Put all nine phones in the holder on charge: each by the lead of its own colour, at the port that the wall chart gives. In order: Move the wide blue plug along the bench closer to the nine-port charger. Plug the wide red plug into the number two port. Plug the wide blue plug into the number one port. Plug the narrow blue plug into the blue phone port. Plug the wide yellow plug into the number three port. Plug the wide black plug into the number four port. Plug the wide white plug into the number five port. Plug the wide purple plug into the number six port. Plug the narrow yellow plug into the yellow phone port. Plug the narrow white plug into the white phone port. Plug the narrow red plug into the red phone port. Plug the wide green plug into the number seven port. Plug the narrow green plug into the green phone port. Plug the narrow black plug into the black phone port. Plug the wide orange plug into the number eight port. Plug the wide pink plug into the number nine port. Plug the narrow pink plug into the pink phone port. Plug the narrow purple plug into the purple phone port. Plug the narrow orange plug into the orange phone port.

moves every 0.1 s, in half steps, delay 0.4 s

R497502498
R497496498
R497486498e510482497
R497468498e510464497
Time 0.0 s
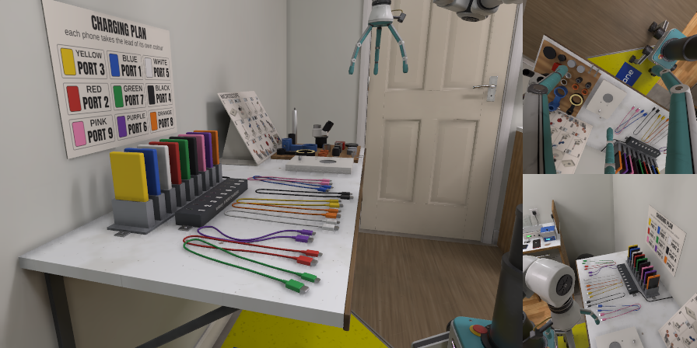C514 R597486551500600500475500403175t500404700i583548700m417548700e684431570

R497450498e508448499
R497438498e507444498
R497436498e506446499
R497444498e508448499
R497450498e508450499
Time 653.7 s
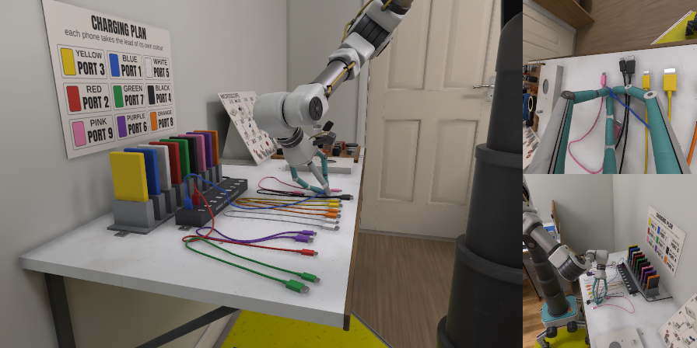C514 R540565467546575548448567446007t500493700i510506701m489506701e571467483

Rm506503498
Rm507502498
hold
hold
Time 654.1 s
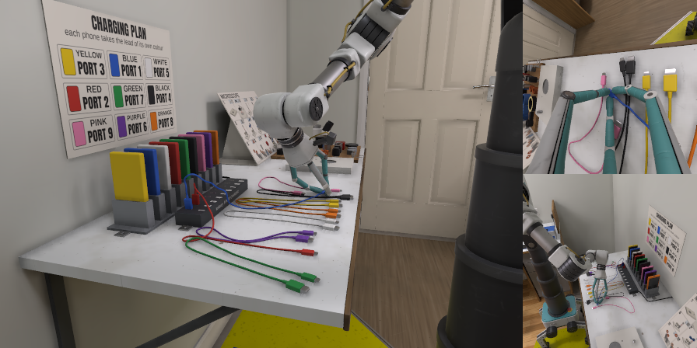C514 R541565467546574548448567447008t500493700i510506700m489507700e571467483

R500494497
R498484496
R495474494e486488505
R495474496e484484505
R497482498e483486502
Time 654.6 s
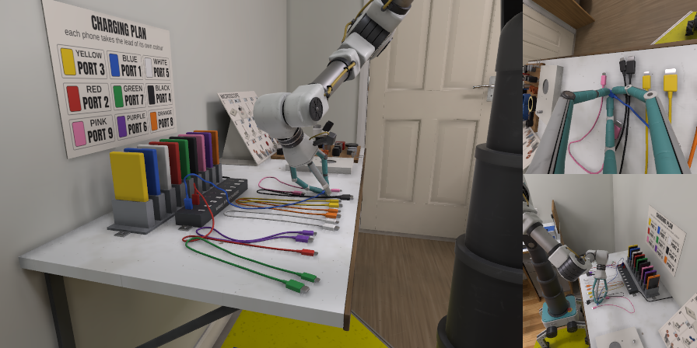C514 R541565467546574548448567447008t500493700i510506701m489508699e571467483

hold
hold
hold
R496486499496508512500
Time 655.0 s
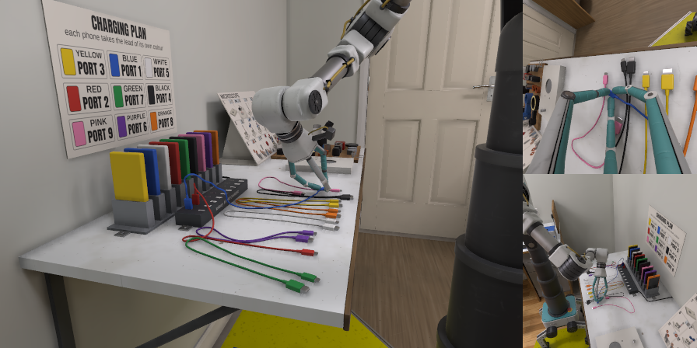C514 R539560466546575548448567446009t500493700i510506701m489509699e569465485

R488472496494514525500
R484460495491520536500
R482460494488522539500
R479462494488524539500
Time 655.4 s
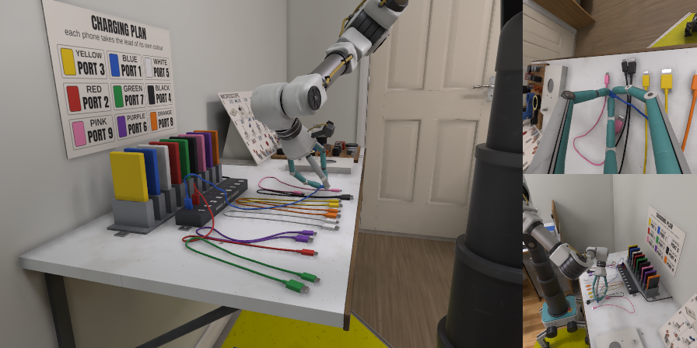C514 R539559466545576547445564447009t500493700i510506701m489509699e569464485

R475466494488524539500
R472470491488524539500
R468476489488522539500
R465482486490522537500
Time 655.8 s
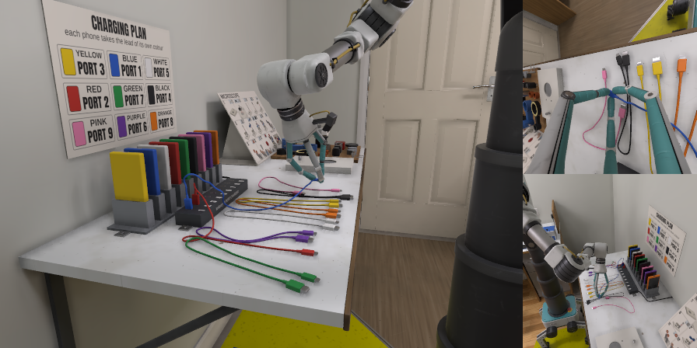C514 R535553464533586538428549451009t500493700i510506701m489509699e577459493

R461486486490522537500
R459492484488524539500
R459494482490524540500
R459496482490524540500
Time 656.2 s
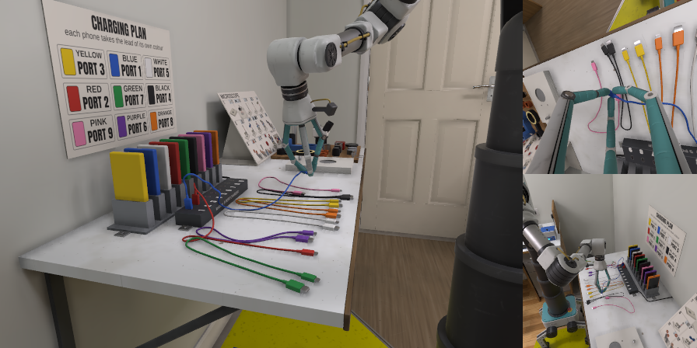C514 R528549462517594529413528460009t500493700i510506701m489509699e585455497

R459496482490522540500
R456498482488522539500
R456500482488522539500
R456504482490522540500e521512496
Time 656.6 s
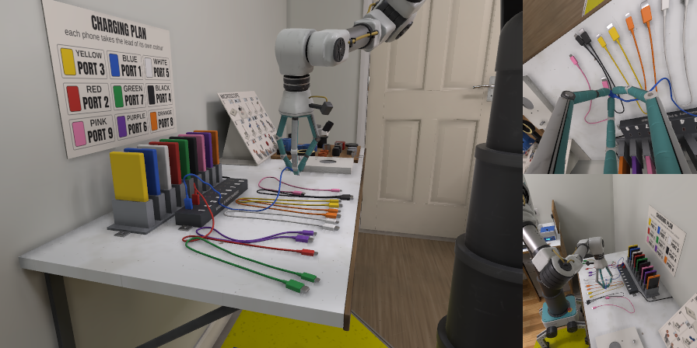C514 R519548458498598522404505472009t500493700i510506701m489509699e590455498

R458508483490522540500
R458514483490522540500
R458518483490522540500
R458522483490524540500
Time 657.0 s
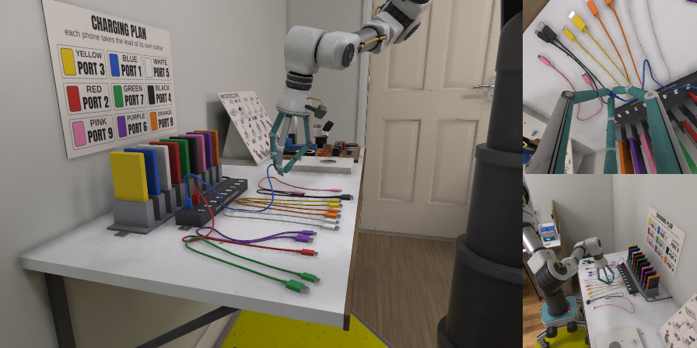C514 R510547455479596518403481486009t500493700i510506701m489509699e595456498

R456526482490524540500
R456530482489522542500
R456534485490522540500
R459536484491520538500
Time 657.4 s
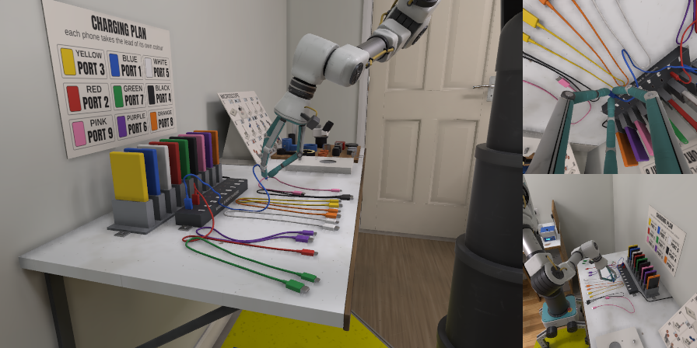C514 R501549452459590517409459501009t500493700i510506701m489509699e599461495

R460538487492518534500
R466538492495512524500e499540464
R473534500e491526476
R485524504498502506500e488512489
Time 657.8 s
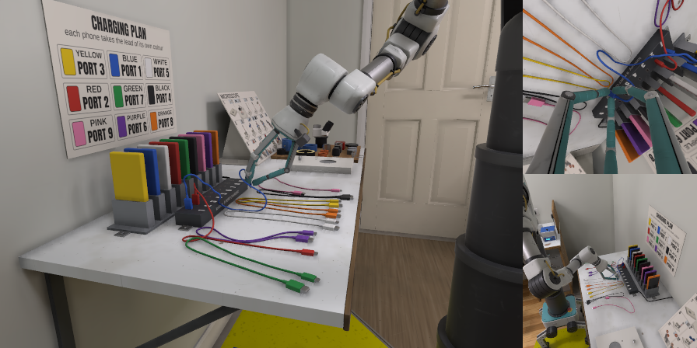C514 R490555449441578519424438517009t500493700i510506701m489509699e602470489

R493512502
hold
hold
hold
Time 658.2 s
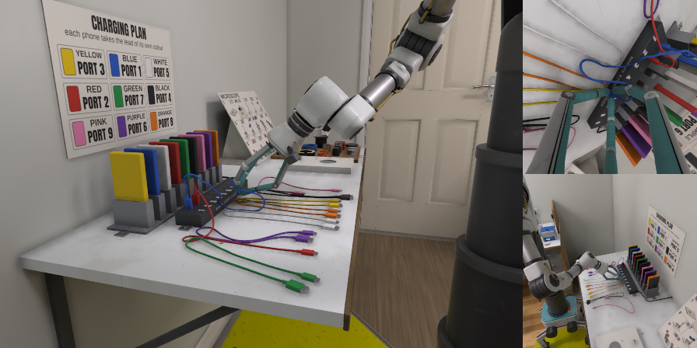C514 R486559448436574520429433521009t500493700i510506701m489509699e602475484

R496502505503500510500
R491504506505500516500
R488506506506500519500
R486504505505500516500
R489502504
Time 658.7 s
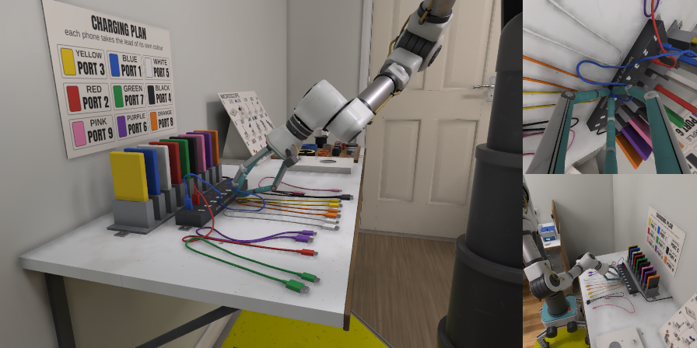C514 R485559448434573520430431521009t500493700i510506701m489509699e602475484

R489502504
R491502506
R489502504
Rt500502500m507501499
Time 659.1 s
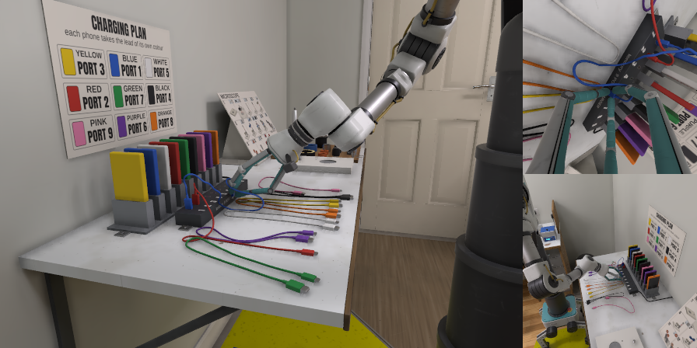C514 R482560449428566522437425519009t500493700i510506701m489509699e604478481

Rt500503499m507501498
Rt500505498i494502499
Rt500506498
Rt500507498i496502500
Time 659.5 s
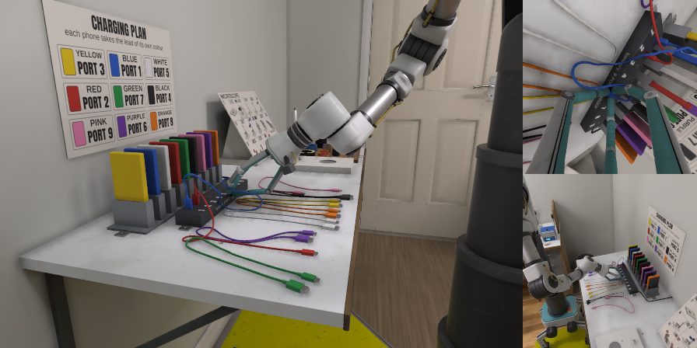C514 R481560449428565522438424519009t500492700i510505700m489509699e603478481

Ri505503500m497501500
Ri504502500m496502500
R491500506i504502499m495503500
Rt500505499i506503500m498501500
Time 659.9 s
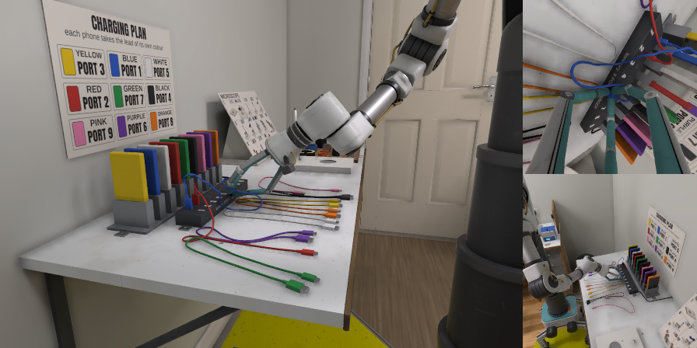C514 R481560449428565522437424519009t500493699i509505700m489509699e603478481

Rt500504500i506503501m501499500
Ri501501501m503499500
Ri498499501m502499500
hold
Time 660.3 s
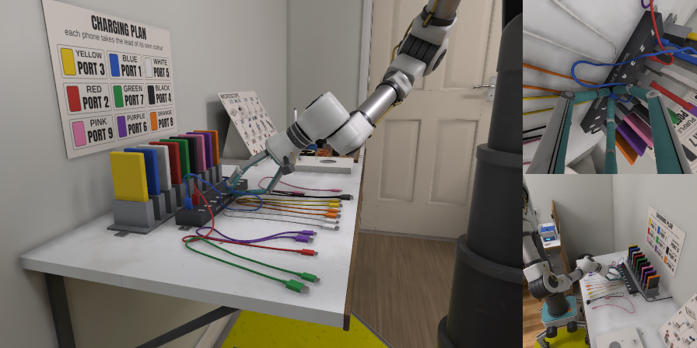C514 R481560449428566522437425519015t500494699i514508699m484512699e603478481

Ri498499500
hold
hold
R486498509497500488500
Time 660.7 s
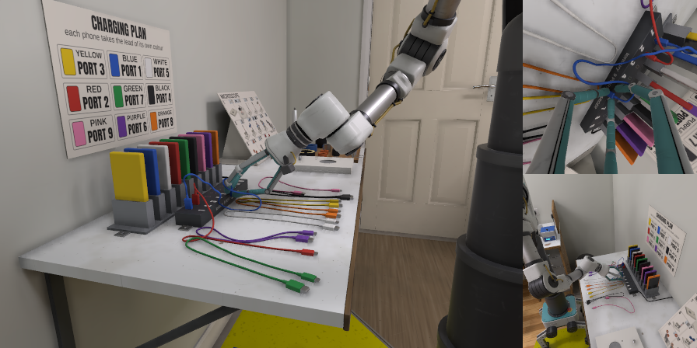C514 R481560449428566522437425519014t500493700i514508700m487511699e603478481

R480496510492500474500
R475492514488500463500
R472492514488500459500t500504499e422464524
R469494514488500459500e416464519
R470496513490500460500i500499500
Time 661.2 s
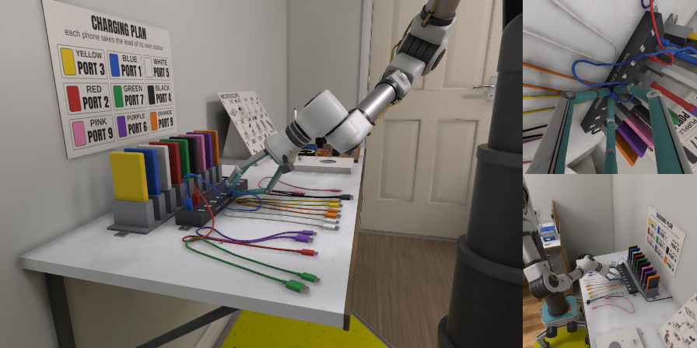C514 R481560450432571521433429521013t500493700i514508700m487511699e601477482

R474498511492500471500
Ri501499501
Rt500506498i502499501
R490504507t500507498i503500502
